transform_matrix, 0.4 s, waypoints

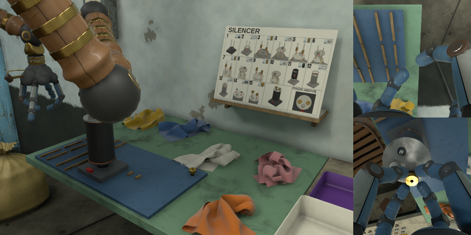R 522 -24 239, 0 0 -100, 40 -92 0, 27, tips 0 -23 178, 24 -3 178, 4 23 178, -24 4 178. L 514 325 170, 0 0 -100, -70 71 0, 24, tips 0 22 163, 146 0 157, 0 -22 163, -146 0 158. Base. Camera -63 -776 540, 74 58 -33, 61 -79 0
right matrix: 0.916 0.400 0.001 0.522 0.400 -0.916 -0.004 -0.024 -0.001 0.004 -1.000 0.239; gripper: 0.027; thumb: 0.000 -0.023 0.178; index: 0.024 -0.003 0.178; middle: 0.004 0.023 0.178; ring: -0.024 0.004 0.178
left matrix: -0.709 -0.705 0.002 0.514 -0.705 0.709 -0.003 0.325 0.001 -0.003 -1.000 0.170; gripper: 0.024; thumb: 0.000 0.022 0.163; index: 0.146 0.000 0.157; middle: 0.000 -0.022 0.163; ring: -0.146 0.000 0.158
base: 0.000 0.000 0.000

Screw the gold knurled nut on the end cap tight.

right matrix: 0.746 0.666 -0.002 0.522 0.666 -0.746 0.001 -0.024 -0.001 -0.002 -1.000 0.245; gripper: 0.030; thumb: 0.000 -0.025 0.179; index: 0.025 -0.002 0.179; middle: 0.001 0.025 0.178; ring: -0.025 0.001 0.178
left matrix: -0.709 -0.705 0.002 0.513 -0.705 0.709 -0.003 0.325 0.001 -0.004 -1.000 0.170; index: 0.145 0.000 0.158; ring: -0.145 0.000 0.158
base: 0.000 0.000 0.001
